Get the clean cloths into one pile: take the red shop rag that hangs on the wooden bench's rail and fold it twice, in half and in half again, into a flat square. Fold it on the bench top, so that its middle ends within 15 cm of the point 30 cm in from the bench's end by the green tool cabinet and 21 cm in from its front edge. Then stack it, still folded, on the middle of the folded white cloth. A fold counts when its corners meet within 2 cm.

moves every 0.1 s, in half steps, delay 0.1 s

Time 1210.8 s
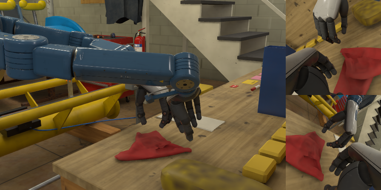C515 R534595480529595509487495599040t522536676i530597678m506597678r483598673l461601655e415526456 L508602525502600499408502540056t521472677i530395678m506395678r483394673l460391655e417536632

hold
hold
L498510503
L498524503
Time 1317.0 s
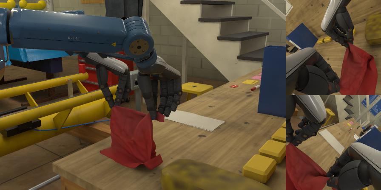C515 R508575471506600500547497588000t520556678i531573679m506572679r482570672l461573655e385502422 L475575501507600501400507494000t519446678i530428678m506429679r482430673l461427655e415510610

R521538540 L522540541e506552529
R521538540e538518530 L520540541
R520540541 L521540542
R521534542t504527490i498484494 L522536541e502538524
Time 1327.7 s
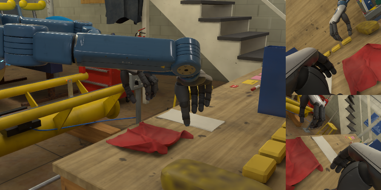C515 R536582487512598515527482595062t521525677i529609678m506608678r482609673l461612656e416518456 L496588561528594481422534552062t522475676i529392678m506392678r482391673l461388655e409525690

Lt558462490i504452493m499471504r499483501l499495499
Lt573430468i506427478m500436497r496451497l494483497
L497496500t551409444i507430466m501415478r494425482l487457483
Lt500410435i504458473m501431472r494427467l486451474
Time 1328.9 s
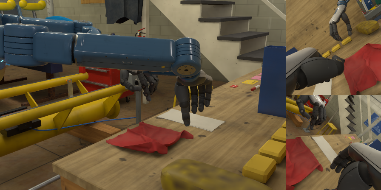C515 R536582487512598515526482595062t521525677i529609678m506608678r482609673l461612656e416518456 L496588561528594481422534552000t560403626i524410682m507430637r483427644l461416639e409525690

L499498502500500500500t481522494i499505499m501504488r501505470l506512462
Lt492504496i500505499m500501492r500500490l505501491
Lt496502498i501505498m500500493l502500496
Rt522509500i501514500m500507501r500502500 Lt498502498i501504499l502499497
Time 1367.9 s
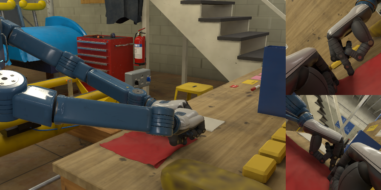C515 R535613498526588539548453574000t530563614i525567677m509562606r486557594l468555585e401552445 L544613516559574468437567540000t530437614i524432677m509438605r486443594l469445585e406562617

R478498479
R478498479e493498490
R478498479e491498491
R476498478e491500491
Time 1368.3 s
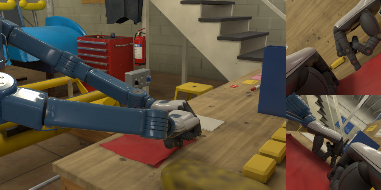C515 R531613493527588539548453574000t530563614i525568677m509562606r486557594l468555585e397551440 L544613516559574468437567540000t530437614i524432677m509438605r486443594l469445585e406562617

R478498479
R479500478
R479498478e491512496
R479498478e490516497
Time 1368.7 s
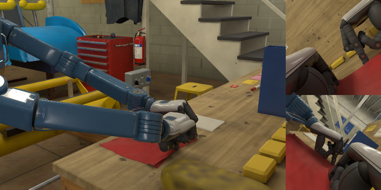C515 R527614488527588539548453574000t530563614i525568677m509562606r486557594l468555585e393551435 L544613516559574468437567540000t530437614i524432677m509438605r486443594l469445585e406562616

R479498478
R479498478
R481498479
R484500481
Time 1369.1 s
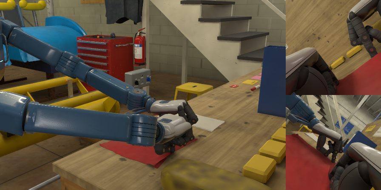C515 R522613482527588539548453574000t530563614i525569677m509562606r486557594l468555585e388552432 L544613516559574468437567540000t530437614i524432677m509438605r486443594l469445585e406562617

hold
R497496500
hold
Li501509496
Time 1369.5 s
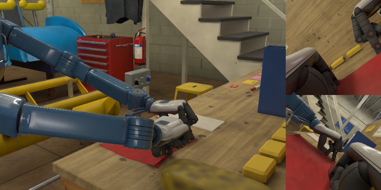C515 R520614480526588539548453574000t530563614i525569677m509562606r486557594l468555585e386552430 L544613516559574468437567540000t530437614i524432677m509438605r486443594l469445585e406562617

hold
R497498498 Li502510496
R488498489 Li501509497
R482498480 Li501508497
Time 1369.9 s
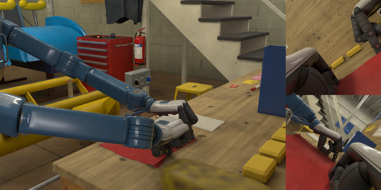C515 R520614480526588539548453574000t530563614i525569677m509562606r486557594l468555585e386552430 L544613516559574468437567540000t530437614i524430677m509438605r486443594l469445585e406562617

R480498476 Li502511496
R480500476 Li502512495
R479500478 Li502510497
R480498480 Li501509497
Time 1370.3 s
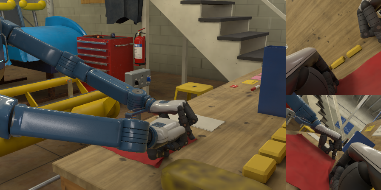C515 R517614474527588539549453574000t530563614i525569677m509562606r486557594l468555585e383551427 L544613516559574468437567540000t530437614i524432677m509438605r486443594l469445585e406562617

R481498479
R482498477 Li502511496
R484498478
R484498478 Li502512495
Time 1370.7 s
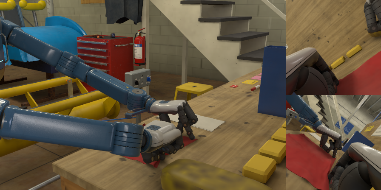C515 R513614469527588539548453574000t530563614i525568677m509562606r486557594l468555585e379551424 L544613516559574468437567540000t530437614i524431677m509438605r486443594l469445585e406562617

R482498477
R482498477
R484498478 Li502513495
R484498478
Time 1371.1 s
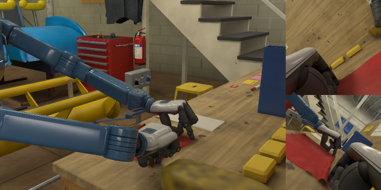C515 R509614464527588539548453574000t530563614i525568677m509562606r486557594l468555585e376550422 L544613516559574468437567540000t530437614i524431677m509438605r486443594l469445585e406562617

R482498477
R482498477
R484498478
R486496482
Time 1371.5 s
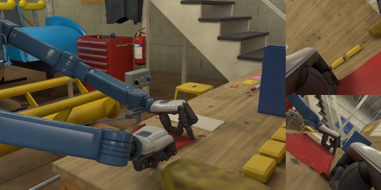C515 R506614459527588539549453574000t530563614i525568677m509562606r486557594l468555585e373549420 L544613516559574468437567540000t530437614i524431677m509438605r486443594l469445585e406562617

R490488490 Li502514495
R496478499
R499474502
R501472506
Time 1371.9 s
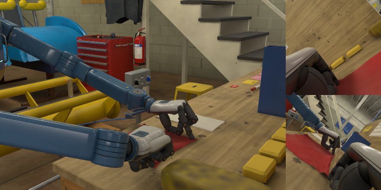C515 R504611456526588539548453574000t530563614i525568677m509562606r486557594l468555585e371548418 L544613516559574468437567540000t530437614i524432677m509438605r486443594l469445585e406562617

R509462519 Li502511496
R518452530
R520450537
R518456533
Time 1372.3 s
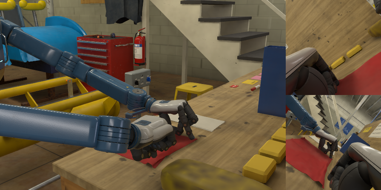C515 R506604459526588539548453574000t530563614i525568677m509562606r486557594l468555585e372546418 L544613516559574468437567540000t530437614i525433677m509438605r486443594l469445585e406562617

R509474519
R501490506
hold
hold
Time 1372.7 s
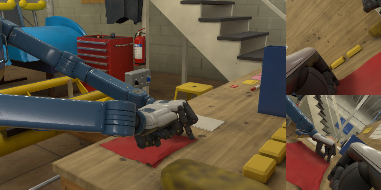C515 R509598463526588539549453574000t530563614i525568677m509562606r486557594l468555585e374544419 L544613516559574468437567540000t530437614i525432677m509438605r486443594l469445585e406562617

L494502508
L494492508
R498498503 L493478507
R496496505498502499500 L486464505500502500500
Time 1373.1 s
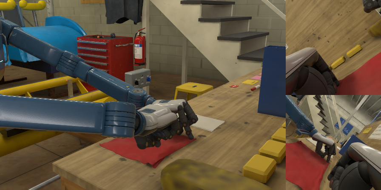C515 R509598463526588539549453574000t530563614i525568677m509562606r486557594l468555585e373545419 L544613516559575468437567540000t530437614i525436676m509438605r486443594l469445585e407561619

R492498511494506498500 L465460504500510500500i500503498e522466548
R487500518488510499500 L440468508502518504500i500498501e525462572
R485500521487512498500 L420476512503524507500e523464581
R485500524485514497500 L411484510503528507500i499494502e519462576
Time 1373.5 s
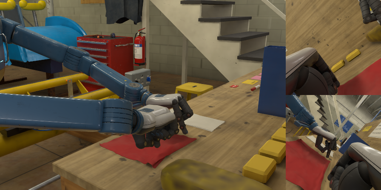C515 R508599465528590534552456574000t530563614i525568677m509562606r486557594l468555585e370543416 L537607517556575466439566544000t530438614i525438675m509438605r486443594l469445585e412556633

R485506524484514498500 L408490508503528507500i499497501e516458566
R487506525484514498500 L409490506501528508500i499497501
R487506525485514497500 L409490506503530510500
R485504524485514497500 L412490506503530510500i500498501
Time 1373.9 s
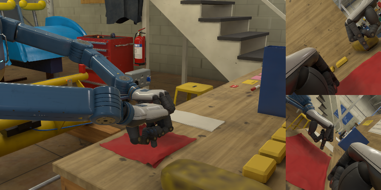C515 R506601469532593520559464572000t530563614i525568677m509562606r486557594l468555585e365537412 L517604517547577457447564556000t530438614i525434676m509438605r486443594l469445585e414549651

R484510523487512498500 L420498502503526507500
R482514524490510497500 L430512494503522507500
R480522520491508499500 L442524488503520507500
R480524518491506499500 L453528483501516506500
